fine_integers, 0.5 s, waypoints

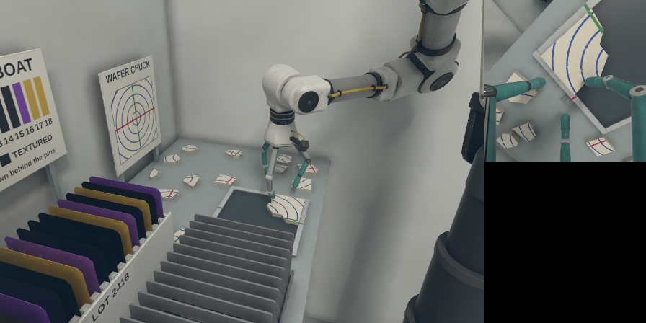R 172 -449 845, -7 -12 -99, 98 -18 -5, 72, tips 0 -42 199, 37 22 199, -37 21 199. Base. Camera 458 304 1337, -21 -86 -47, -97 23 1
17162,-44876,84492,23644,19835,-2056,7239,0,-4232,19946,3732,2159,19923,-3655,2139,19900,0,0,0

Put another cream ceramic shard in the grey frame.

4273,-56439,84494,29173,11357,-348,7231,0,-4254,19948,3690,2152,19921,-3684,2165,19903,-11,-8,1
